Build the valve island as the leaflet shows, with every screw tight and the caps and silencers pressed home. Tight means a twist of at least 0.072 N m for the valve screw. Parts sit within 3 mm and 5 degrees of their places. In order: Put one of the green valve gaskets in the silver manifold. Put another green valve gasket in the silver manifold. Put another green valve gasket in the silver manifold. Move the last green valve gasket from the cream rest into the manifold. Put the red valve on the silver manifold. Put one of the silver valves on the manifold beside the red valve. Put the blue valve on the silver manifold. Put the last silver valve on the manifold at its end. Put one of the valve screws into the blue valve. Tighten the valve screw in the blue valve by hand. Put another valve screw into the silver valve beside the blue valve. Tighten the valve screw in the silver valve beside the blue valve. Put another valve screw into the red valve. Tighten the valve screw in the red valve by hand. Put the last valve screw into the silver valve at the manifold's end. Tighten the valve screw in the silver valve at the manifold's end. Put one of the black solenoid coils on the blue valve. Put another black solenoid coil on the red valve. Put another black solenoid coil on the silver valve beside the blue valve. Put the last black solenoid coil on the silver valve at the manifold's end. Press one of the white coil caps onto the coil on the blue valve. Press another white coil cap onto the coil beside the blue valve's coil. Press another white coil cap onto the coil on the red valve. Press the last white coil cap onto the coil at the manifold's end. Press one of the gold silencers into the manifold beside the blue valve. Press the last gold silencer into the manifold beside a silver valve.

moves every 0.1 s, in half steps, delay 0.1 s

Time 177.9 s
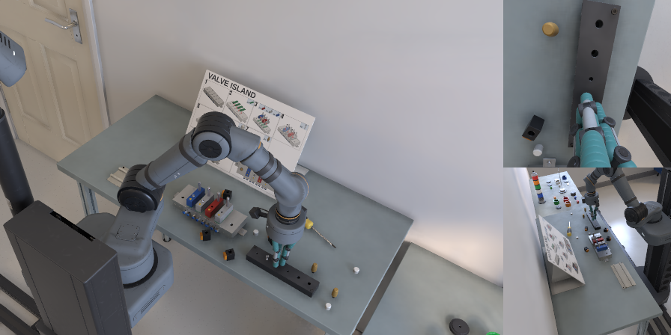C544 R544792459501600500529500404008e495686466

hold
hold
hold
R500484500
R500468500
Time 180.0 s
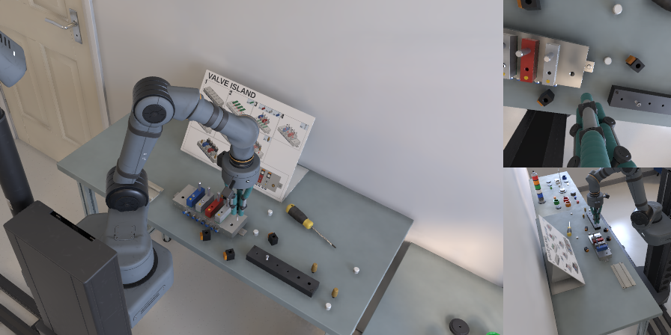C544 R511771488502600500589498545008e458672477

R448494548499418502500
R446498547500420500500
R452508543502430501500
R460520535501444503500
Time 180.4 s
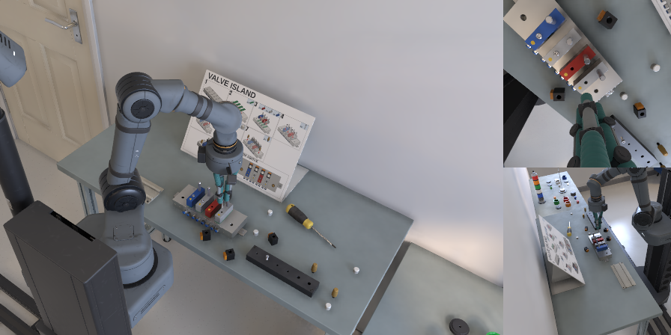C544 R498770500502600500541499591008e449671478

R477526521500468500500
R489526511500488500500
R497514503
R500504500
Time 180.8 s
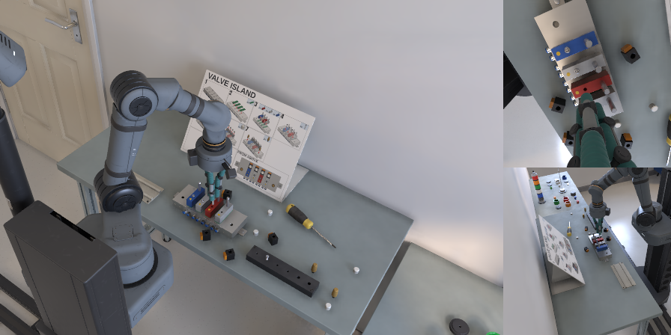C544 R494776504501600500521500598008e449671480

hold
hold
hold
R500504500
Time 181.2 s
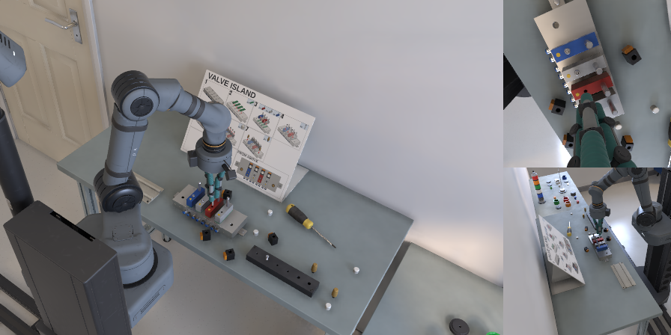C544 R494776504501600500521500598008e449671480

R500510500
R497512501
R500510500
R500510500
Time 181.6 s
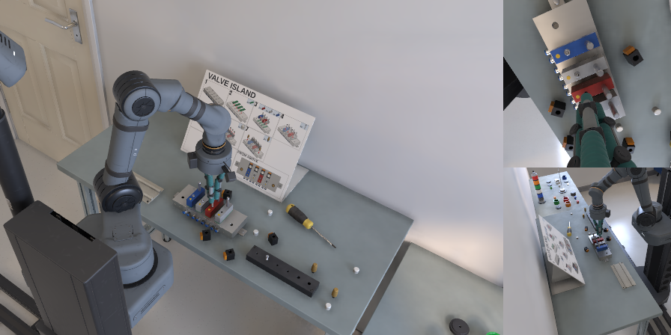C544 R494778504501600500521500598008e450671480

R500510500
R500510500
R500510500
R500510500
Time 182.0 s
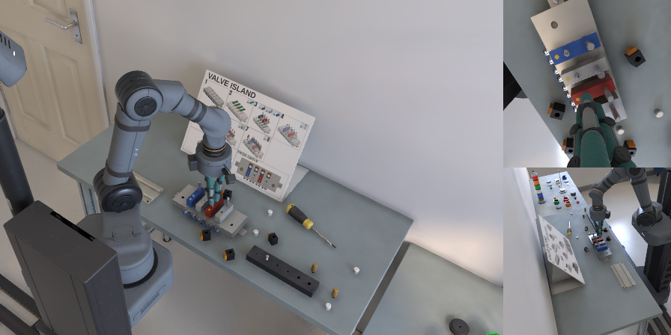C544 R494780504501600500521500598008e451672481

R500510500
R500510500
R500510500
R500510500
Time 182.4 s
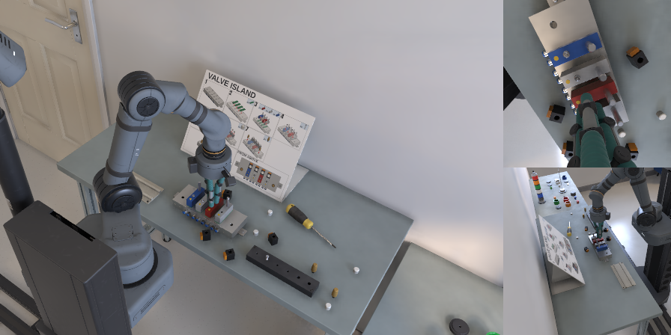C544 R494782504501600500521500598008e452672482

R500510500
R500510500
R500510500
R500510500e503506503
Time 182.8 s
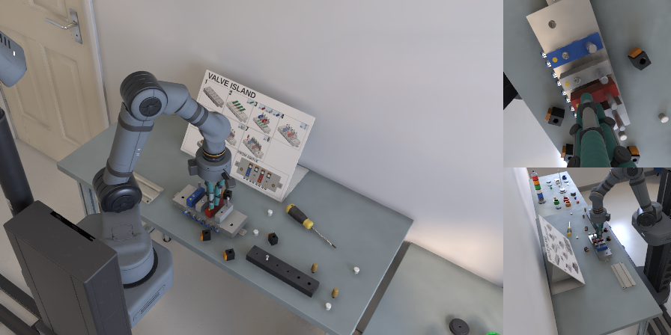C544 R494785504501600500521500598008e454673483

R500510500e499506502
Re499506502
R500500500
hold
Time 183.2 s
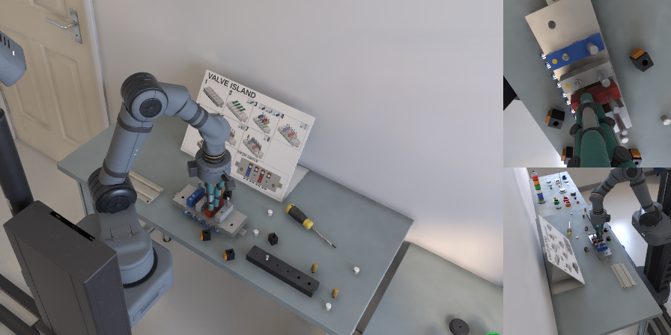C544 R494786504501600500521500598008e453674483

hold
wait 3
R503500499500522500500
R503500499500548500500
R503500499500574500500
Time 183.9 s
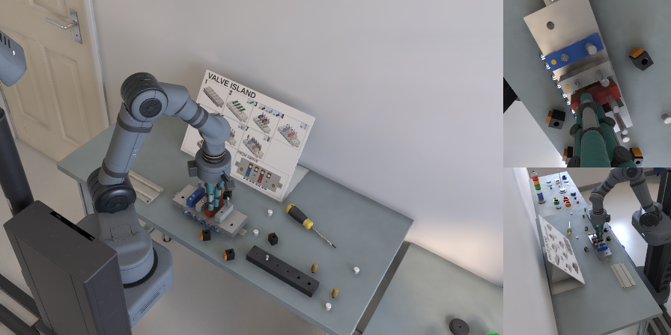C544 R494786504501600500527500596008e453674483

R503500499500594500500
R503500499501606498500
R503500499501608498500
R503500499500606500500
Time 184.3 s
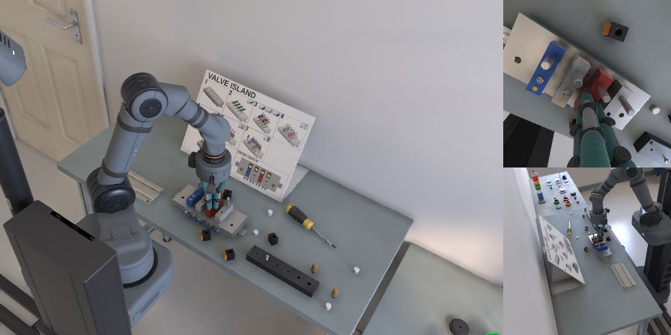C544 R494786504501600500586499551008e453674483

R503500499500606500500
R503500499500606500500
R503500499501606498500
R503500499501606498500
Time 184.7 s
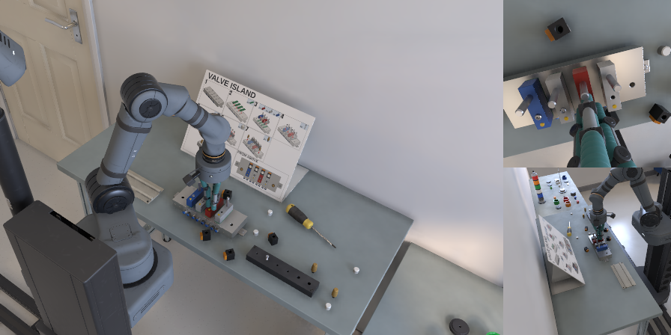C544 R494786504501600500599499484008e453674483

R503500499501606498500
R503500499500606500500
R503500499502606501500
R503500499501606498500
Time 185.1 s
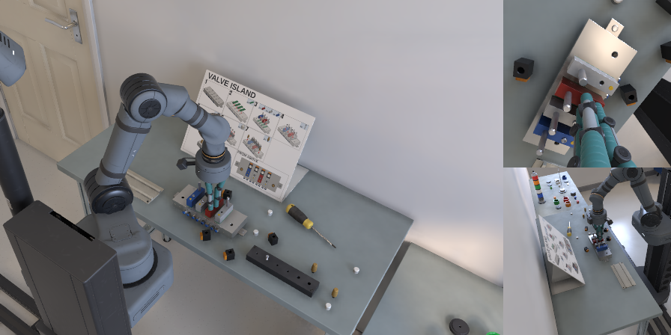C544 R494786504501600500557499418008e453675483

R503500499501606498500
R503500499500604500500
R503500499500606500500e494506500
R503500499501606498500
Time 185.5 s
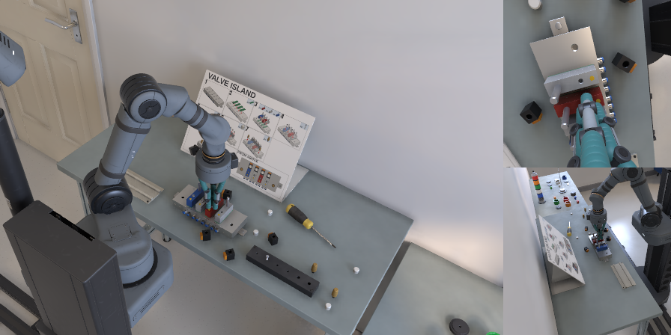C544 R494786504501600500482500402008e453675483

R501500498501606498500
R503500499500606500500
R503500499500606500500
R503500499500604500500
